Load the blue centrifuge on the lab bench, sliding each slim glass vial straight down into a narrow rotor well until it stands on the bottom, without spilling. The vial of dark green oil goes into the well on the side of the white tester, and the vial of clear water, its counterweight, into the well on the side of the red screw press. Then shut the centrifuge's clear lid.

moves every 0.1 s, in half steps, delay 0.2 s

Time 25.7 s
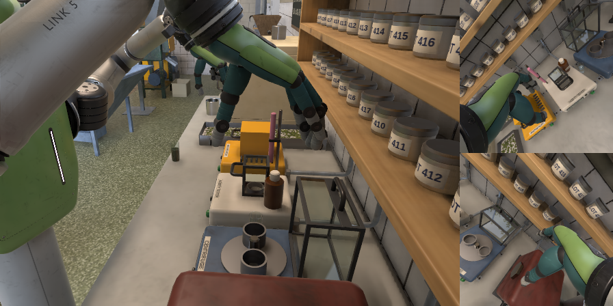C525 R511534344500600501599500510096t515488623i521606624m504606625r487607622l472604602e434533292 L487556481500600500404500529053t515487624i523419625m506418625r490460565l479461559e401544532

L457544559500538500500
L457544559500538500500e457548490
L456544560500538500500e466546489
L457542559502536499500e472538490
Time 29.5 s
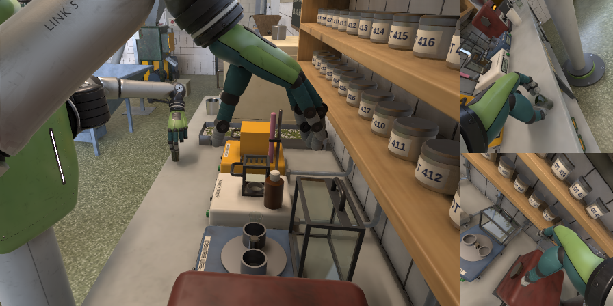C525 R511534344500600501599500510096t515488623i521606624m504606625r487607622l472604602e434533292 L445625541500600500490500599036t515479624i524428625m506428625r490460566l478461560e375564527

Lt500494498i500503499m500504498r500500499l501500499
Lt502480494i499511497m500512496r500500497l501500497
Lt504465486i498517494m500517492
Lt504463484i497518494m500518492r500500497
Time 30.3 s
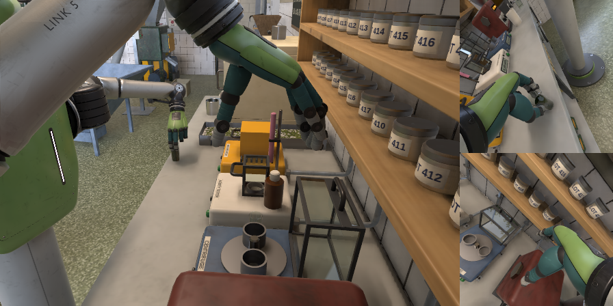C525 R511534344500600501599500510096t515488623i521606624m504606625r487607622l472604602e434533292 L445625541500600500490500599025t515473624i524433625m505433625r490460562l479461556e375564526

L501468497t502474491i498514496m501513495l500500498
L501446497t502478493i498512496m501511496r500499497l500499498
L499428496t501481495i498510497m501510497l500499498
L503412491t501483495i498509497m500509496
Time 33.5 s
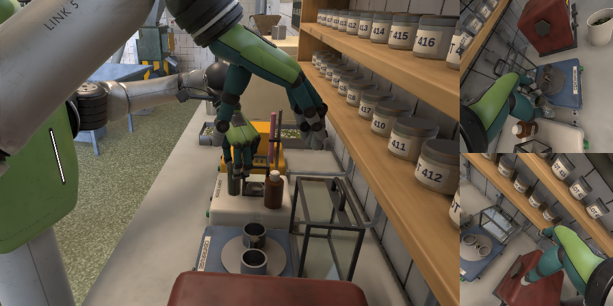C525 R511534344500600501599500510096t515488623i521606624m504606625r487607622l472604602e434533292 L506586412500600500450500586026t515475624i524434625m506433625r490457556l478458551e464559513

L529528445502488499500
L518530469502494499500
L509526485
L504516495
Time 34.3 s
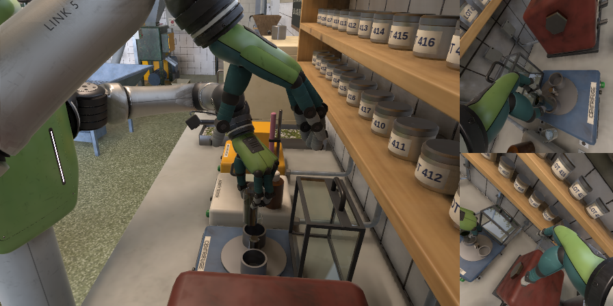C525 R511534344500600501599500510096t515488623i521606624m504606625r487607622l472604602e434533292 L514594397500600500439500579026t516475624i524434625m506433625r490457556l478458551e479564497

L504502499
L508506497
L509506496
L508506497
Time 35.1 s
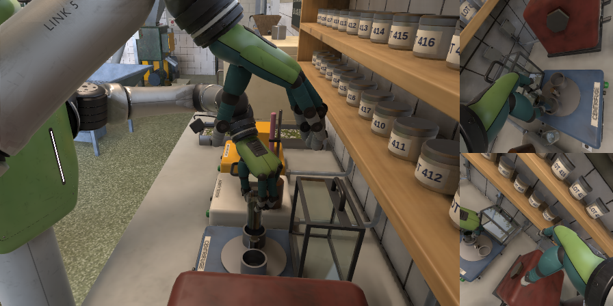C525 R511534344500600501599500510096t515488623i521606624m504606625r487607622l472604602e434533292 L516596396500600500439500579026t516475624i524434625m506433625r490457556l478458551e480564496

L500510500
L500510500
L500510500
L500510500
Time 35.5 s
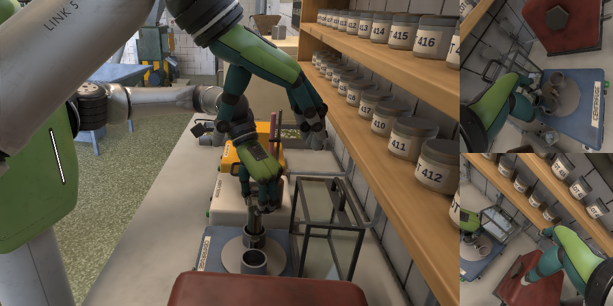C525 R511534344500600501599500510096t515488623i521606624m504606625r487607622l472604602e434533292 L516598396500600500439500579026t516475624i524434625m506433625r490457556l478458551e480565496

L500512500
L500512500
L500510500
L500510500
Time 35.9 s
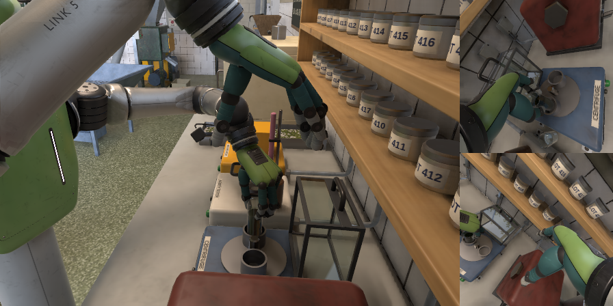C525 R511534344500600501599500510096t515488623i521606624m504606625r487607622l472604602e434533292 L516601396500600500439500579026t516475624i524434625m506433625r490457556l478458551e479566496

L500510500
L500510500
L500510500
L500510500
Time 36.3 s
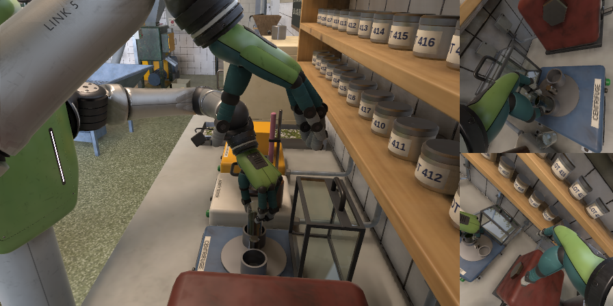C525 R511534344500600501599500510096t515488623i521606624m504606625r487607622l472604602e434533292 L516603396500600500439500579026t516475624i524434625m506433625r490457556l478458551e479567496

L500510500
L500512500
L500512500
L500510500
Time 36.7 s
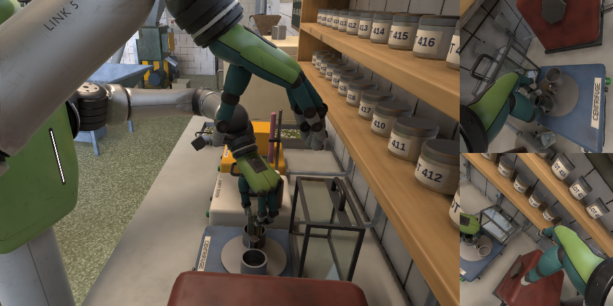C525 R511534344500600501599500510096t515488623i521606624m504606625r487607622l472604602e434533292 L516606396500600500439500579026t516475624i524434625m506433625r490457556l478458551e479568496

L500510500
L500510500
hold
hold
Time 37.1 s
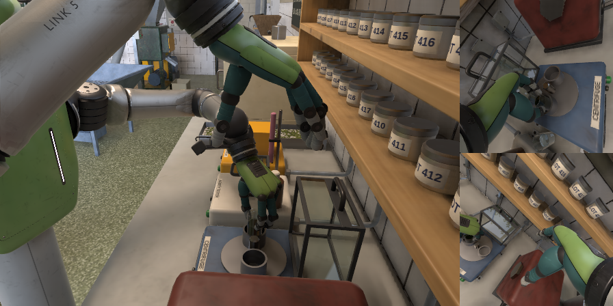C525 R511534344500600501599500510096t515488623i521606624m504606625r487607622l472604602e434533292 L516608396500600500439500579026t516475624i524434625m506433625r490457556l478458551e479569497

L500500500
hold
hold
Lt501477493
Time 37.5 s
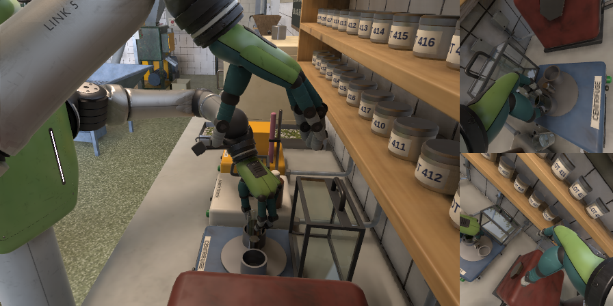C525 R511534344500600501599500510096t515488623i521606624m504606625r487607622l472604602e434533292 L516608396500600500439500579026t516475624i524434625m506433625r490457556l478458551e479569497

hold
hold
hold
Ri501500500r500492501l500499501
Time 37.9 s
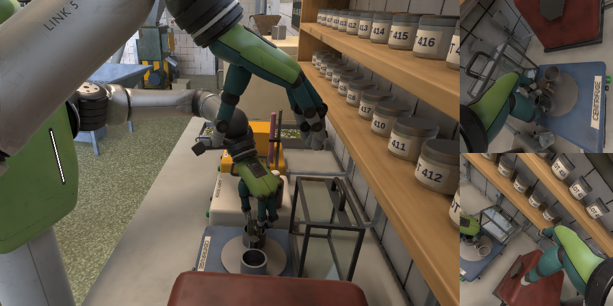C525 R511534344500600501599500510096t515488623i521606624m504606625r487607622l472604602e434533292 L516608396500600500439500579026t515475624i524434625m506433625r490457556l478458551e479569497

Ri502500500m501500500r500462496l502480507
Rm502500500r502437471l505448499
Ri502500500r502445450l507437472
Rr502471450l505457452
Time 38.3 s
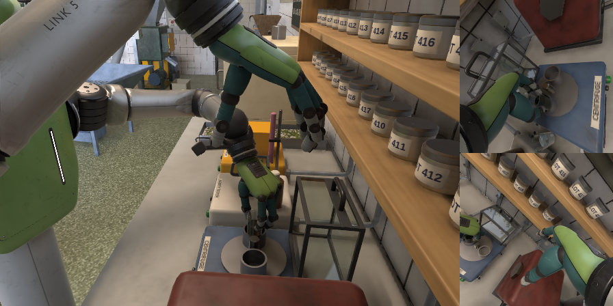C525 R511534344500600501599500510096t515488623i523605624m505606625r487568617l473582609e434533292 L516608396500600500439500579026t515475624i524434625m506433625r490457556l478458551e479569497

Rr501494471
Rl500500480
Rr501501497
Rt500505501i500492501m500494500l501500498 Lt501488497i499506498m500506498
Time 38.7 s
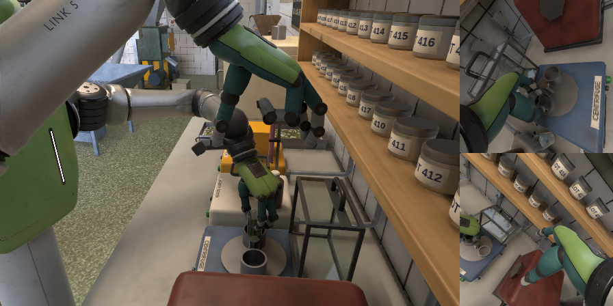C525 R511534344500600501599500510096t515488623i524605624m506606625r490540568l478539563e434533292 L516608396500600500439500579026t515475624i524434625m506433625r490457556l478458551e479569497

Rt500511501i500486501m500489500 Lt500501500i500501500m500501500
Rt500511501i500486501m500488500 Li500499500m500499500
Rt500513500i500489500m500488500 Lt500501500i500498500m500498500
Rt500512500i500489500m500488500 Lt500501500i500497500m500497500
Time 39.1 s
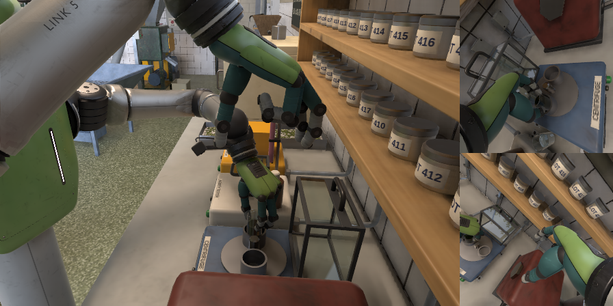C525 R511534344500600501599500510086t515495624i524595626m506598625r491541566l479539560e434533292 L516608396500600500439500579029t515477624i524434625m506433626r490457556l478458551e479569497

Rt500513500i500489500m500488500 Lt500502500i500497500m500497500
Rt500505500i500499500m500498500 Lt500508500i500491500m500492500r500502503l500501503
Rt501518499i499493500m500493499r499500498l500500498 Lt500511500i500488500m500489500r500501503
Rt500503500i500498500m501496500r499500500l500500499 Lt500508500r500502507l501502506
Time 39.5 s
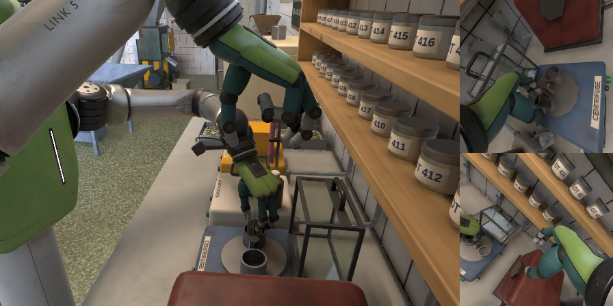C525 R511534344500600501599500510057t515511624i524581626m506584625r491541566l479539560e434533292 L516608396500600500439500579036t515480625i524429626m506428626r490457557l478459551e479569497

Rt500508499i500494499m500494499r500500499 Lm501495500r500500504l500501504
Rt499496500i500501499m500498500r500500501l500500501 Lr500501503l500500503
Ri500501500 Lr500500502l500500502
Lr500500502
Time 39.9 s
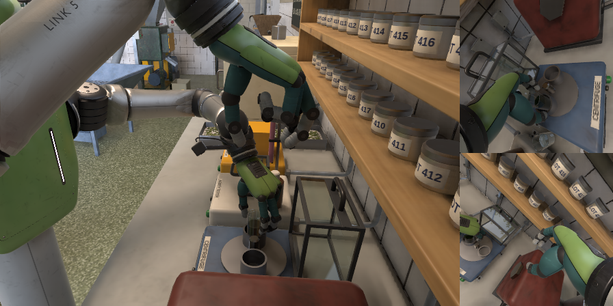C525 R511534344500600501599500510046t515518624i524577625m506579625r490540565l479539559e434533292 L516608396500600500439500579053t515488625i524419625m506419626r490459562l478460556e479569497

Li499500500r500500502
L500492500r500500502l501500501
L500480500
R500504507 L498462504r500501501l501500501
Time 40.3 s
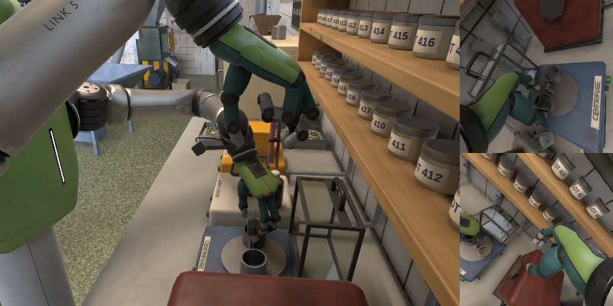C525 R511534344500600501599500510049t515515624i523579625m506579625r490540566l479539560e434533292 L516608396500600500439500579054t515488625i524419625m507419626r490459564l478460558e479569497

R501512516 L494444506r500501501
R500524533500502500500 L481438522500502500500l500501501
R501536549 L459444546500508500500
R501546567500504500500 L447456568500510500500
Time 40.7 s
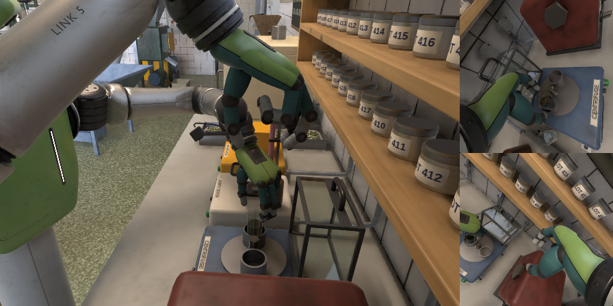C525 R511536346500600501600500510049t515515624i523579625m506579625r490540566l479539560e435534292 L515598397500600500439500579054t515488625i523419625m507419626r490460566l479460559e479566497

R501556578500504500500 L451466582500510500500
R504562586500504500500 L462474592498510501500
R503562589500504500500 L478480598499510503500
R502562587500504500500e526514547 L488484601501510502500
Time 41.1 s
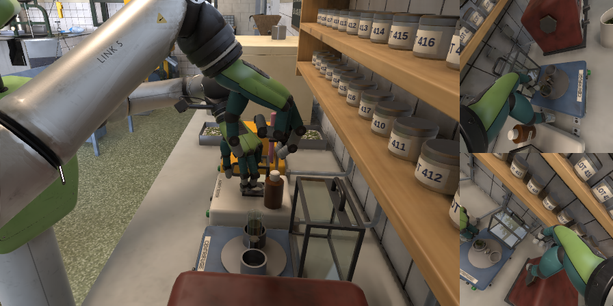C525 R512547361500600501600500507049t515515624i523579625m506579625r490540566l479539560e439537297 L505589412501600500445501583054t515488625i523419625m507419626r490460566l479461560e469561509

R502562587500504500500 L491486604501508502500
R502562587499506498500 L492486601498508501500
R503564589 L493486603498508501500
R502562587500504500500e517492558 L494484604501508502500
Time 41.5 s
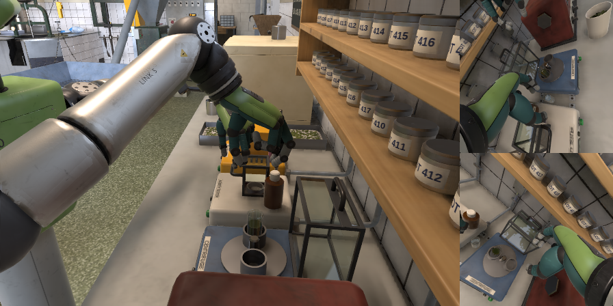C525 R513560380500600501600500504049t515515624i523579625m506579625r490540566l479539560e445541307 L502585434500600500450500587054t515488625i523419625m507419626r490460566l479461560e449556523

R502562587500504500500e510464558 L493484603501508502500e428488521
R502562587500504500500e508460567 L492486601500508500500e433494515
R502564587500506500500e511486574 L494486600500508500500
R504566579500506500500e512516573 L495488591501508502500
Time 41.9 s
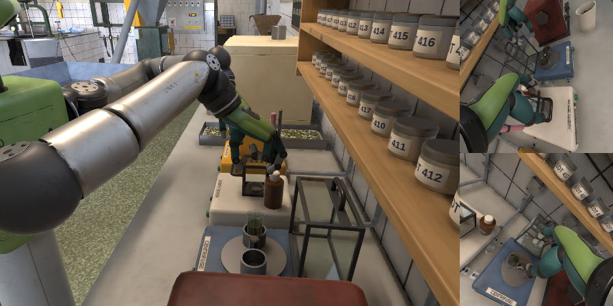C525 R513574399500600500600500500049t515515624i524579625m506579625r490540566l479539560e449540321 L501581457500600499456501590054t515488625i523419625m507419626r490460566l479461560e430551530

R505576573500504500500e513536571 L495488580501506502500
R506586561e511554557 L496490563500504500500
R507594543502502499500 L497494543
R509594525 L499498524502502499500
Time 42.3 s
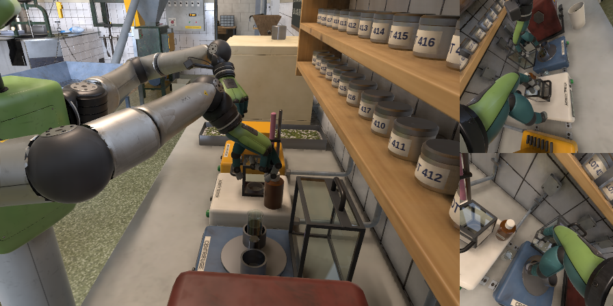C525 R515590416499600500600501497049t515515624i524579625m506579625r490540566l479539560e452542337 L500579476500600499460501592054t515488625i523419625m507419626r490460566l479461560e420550532

R509582511e503564512
R507566503e501560504
R504546499e499540503
R502524499
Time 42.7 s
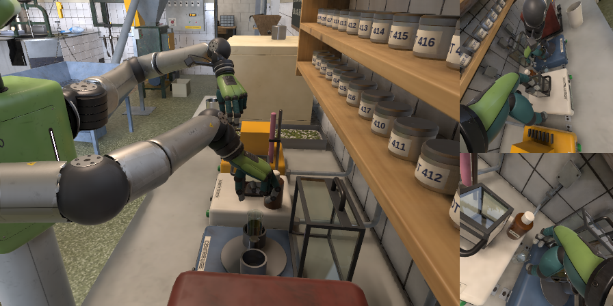C525 R517609421500600500600500496049t515515624i524579625m506579625r490540566l479539560e454555343 L499578480501600500461501592054t515488625i523419625m507419626r490460566l479461560e417550533

R500510500
hold
hold
hold
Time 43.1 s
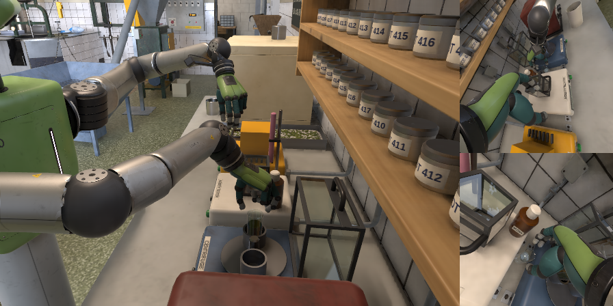C525 R517614421500600500600500496049t515515624i524579625m506579625r490540566l479539560e453561344 L499578480501600500461500592054t515488625i523419625m507419626r490460566l479461560e417550533

R502510499
R503522498e498526501
R503534498e497542502
R503542498
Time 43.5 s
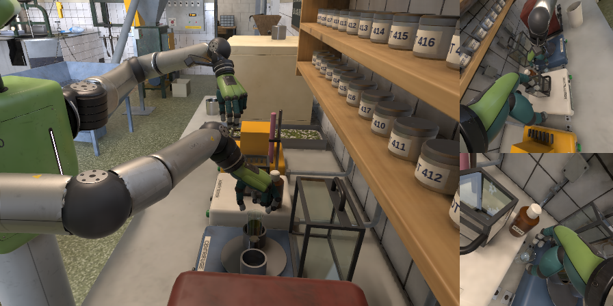C525 R517615420500600500600500496049t515515624i524579625m506579625r490540566l479539560e453561344 L499578480500600500461500592054t515488625i523419625m507419626r490460566l479461560e417550533

R502536499
R500526500
R500514500
hold
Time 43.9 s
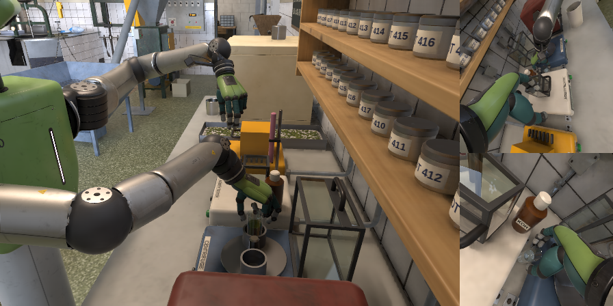C525 R518623420500600500600500496049t515515624i524579625m506579625r490540566l479539560e453569344 L499578480500600500461500592054t515488625i523419625m507419626r490460566l479461560e417550533

hold
hold
Rt500506500i500494500m500495500
Rt500511500i500489500m500490500
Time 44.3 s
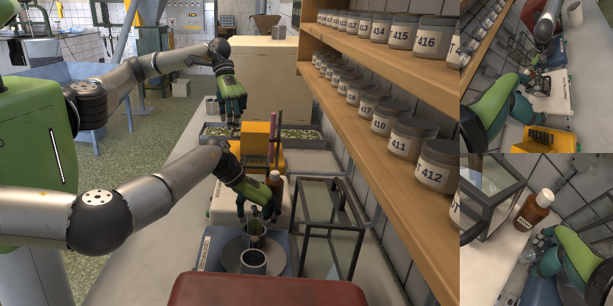C525 R518624420500600500600500496049t515515624i524579626m506579625r490540566l479539560e453569344 L499578480500600500461500592054t515488625i523419625m507419626r490460566l479461560e417550533

Rt500512500i500488500m500489500
Rt500507501i500496500
Rt501508498i500495499m500497499r500500499l500500499
Rt502523493i499489497m500491497r500500497l501500497
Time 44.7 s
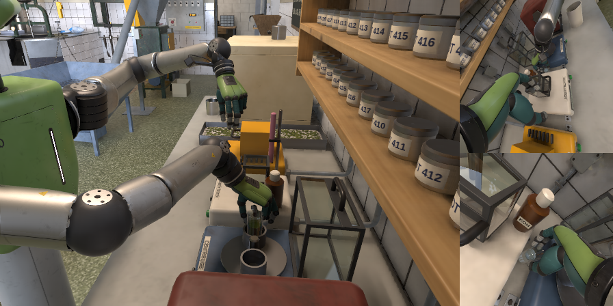C525 R518624420500600500600500496030t515524624i524569626m506570625r490540566l479539560e453569344 L499578480500600500461500592054t515488625i523419625m507419626r490460566l479461560e417550533

Rt504536485i498482494m500484493
Rt504536484i497481493m499483492r500500497
Rt504537484i497478493m499480492r500500497l501500497
Rt504536484
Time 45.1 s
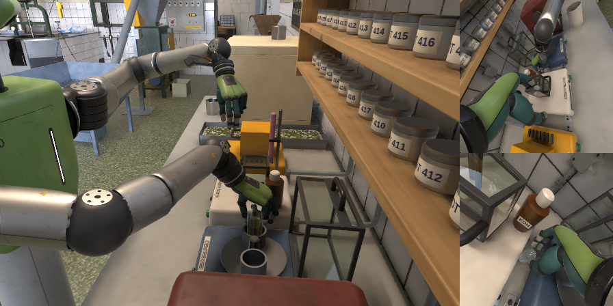C525 R518624420500600500600500496026t515528624i524568625m506569625r490540563l479539557e453569344 L499578480500600500461500592054t515488625i523419625m507419626r490460566l479461560e417550533

R498492501r500500497
R500478500t504534486i497481494m500482494r500500497l500500498
R500456500t504530488i497483494m501485494l500500498
R500434500t503527490i497485495m501486495r500501497l500501498
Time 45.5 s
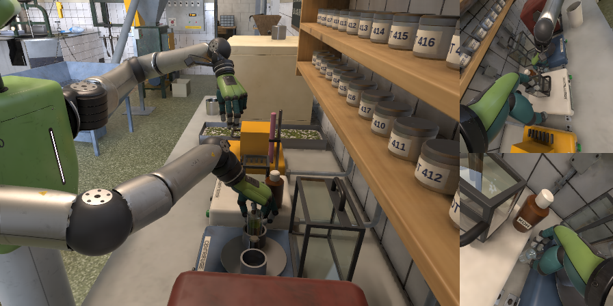C525 R518623420500600500600500496025t515527624i525567625m505568625r490540560l479539555e453569344 L499578480500600500461500592054t515488625i523419625m507419626r490460566l479461560e417550533

R500416500t503522493i497487497m501489496l500501498
R502402499t503520494i497489497e503444501
R502394499m500490496r500501499l500501499e501424502
R500390500t502520494e498412504
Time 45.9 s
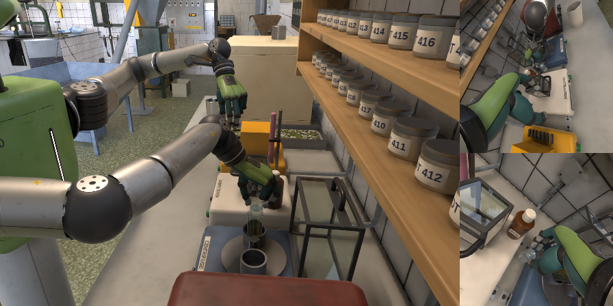C525 R518605420500600500600500496027t515526624i524567626m506568625r490541557l479540552e453560343 L499578480500600500461500592054t515488625i523419625m507419626r490460566l479461560e417550533

R498400482e494410487
R495414453t502524492i498487496m500489496r499501499l500501500e491424458
R494442422t502528490i498486495m499487495e486436428
R491474403t503529489i498485495m499486495r499501499e485460407
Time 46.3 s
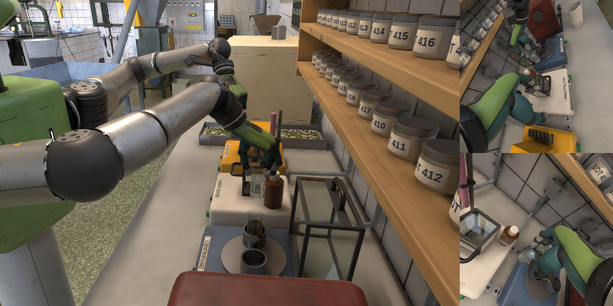C525 R517585418500600500600500496027t515526624i524567625m506568625r490542557l478541551e453546343 L499578480500600500461500592054t515488625i523419625m507419626r490460566l479461560e417550533

R490494394t503530489e484486398
R490500390t504531488i497484495m500485494e481506398
R491506391r500501500e479520402
R490512394t503530489
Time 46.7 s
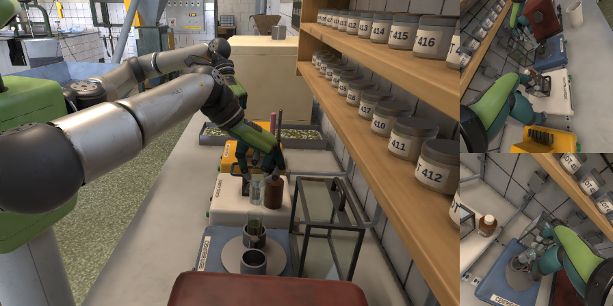C525 R515580397501600501600499496026t515527624i524567625m505568625r490542556l478542551e449537324 L499578480500600500461501592054t515488625i523419625m507419626r490460566l479461560e417550533

R492528415498500501500t503529490m500486495
R495550446t503528490i498485496
R499556472t503527491m501487495
R500544488t503526491i498486496m501488495
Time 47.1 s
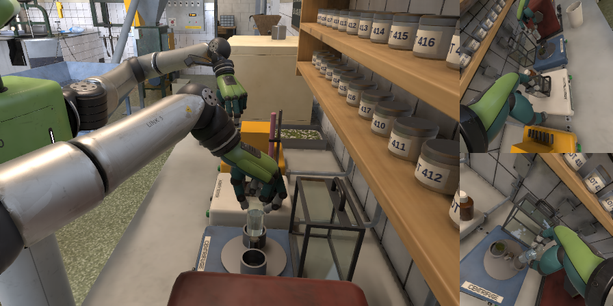C525 R513584376500600500600500496026t515527624i524567625m505568625r490543556l478542551e444541304 L499578480501600500461501592054t515488625i523419625m507419626r490460566l479461560e417550533

R498526494t502524492
R499510498i498487496m500489496
Rt502523493
hold
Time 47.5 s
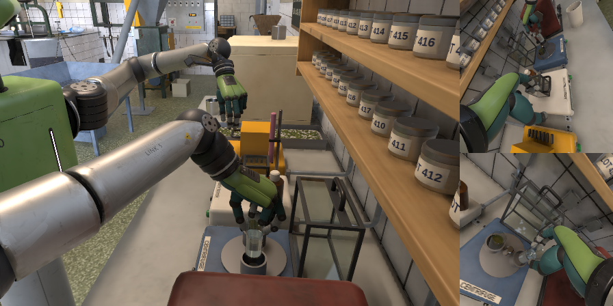C525 R513592374500600500600500496027t515526624i524567626m506568625r490543556l478542551e443547301 L499578480500600500461500592054t515488625i523419625m507419626r490460566l479461560e417550533

hold
R501502502i498488497
R501506502
R501510502t503526491i498487496m500488495
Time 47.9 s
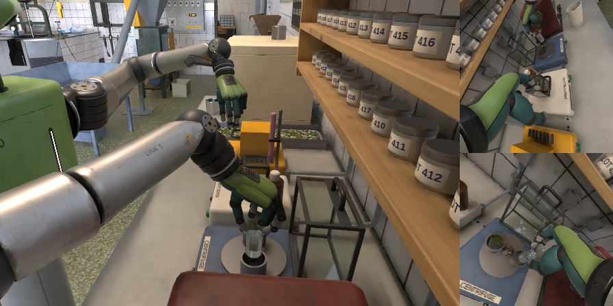C525 R513593374500600500600500496027t515526624i524567625m506568625r490543556l478542551e443547301 L499578480500600500461500592054t515488625i523419625m507419626r490460566l479461560e417550533

R501510502i498486496m500487495
R501510502
R499512503t503527490
R498512501
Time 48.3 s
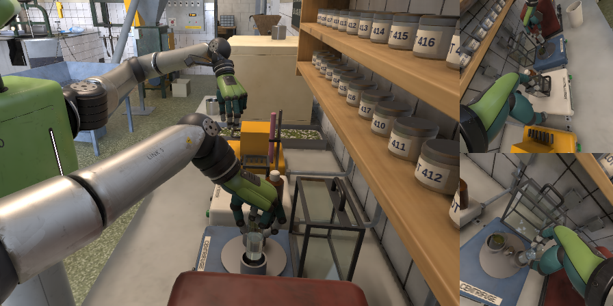C525 R513595374500600500600500496026t515526624i525567625m506568625r490543556l478542551e443548301 L499578480500600500461500592054t515488625i523419625m507419626r490460566l479461560e417550533

R500510500
R501510497
R500510500e499498498
R500510500
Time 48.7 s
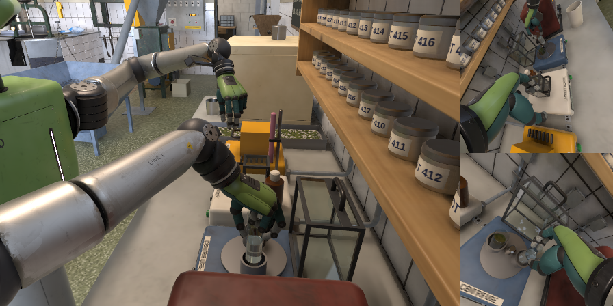C525 R513597374500600500600500496026t515527624i525567626m506568625r490543556l478542551e443549301 L499578480500600500461500592054t515488625i523419625m507419626r490460566l479461560e417550533

R500510500
R500510500t503526491
R500510500
R500510500
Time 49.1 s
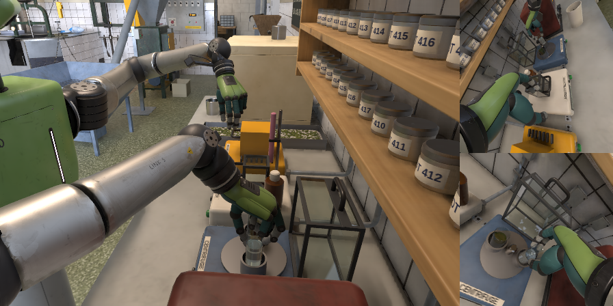C525 R513599374500600500600500496026t515527624i525567626m506568625r490543556l478542551e443549301 L499578480500600500461500592054t515488625i523419625m507419626r490460566l479461560e417550533

R500512500
R500512500t503525492i497486496m500488496
R500512500
R500510500
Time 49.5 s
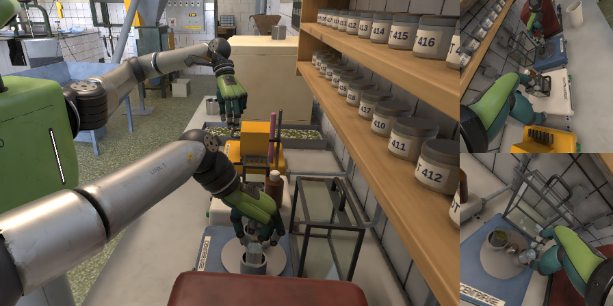C525 R513602374500600500600500496026t515526624i525567626m506568625r490543556l478542551e443551301 L499578480500600500461500592054t515488625i523419625m507419626r490460566l479461560e417550533

R500510500
R500510500
R498510501
R498510501
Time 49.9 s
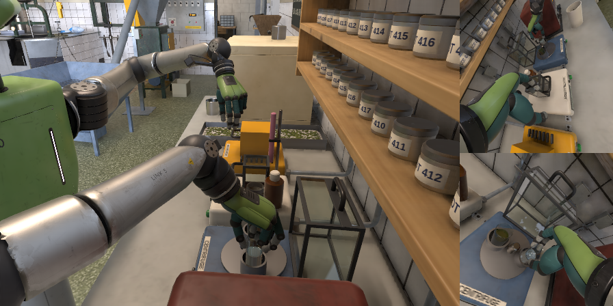C525 R513604374500600500600500496026t515526624i525567626m506568625r490543556l478542551e443553301 L499578480500600500461500592054t515488625i523419625m507419626r490460566l479461560e417550533

R500512500t504524492i497487496
R500498500
hold
R500500500
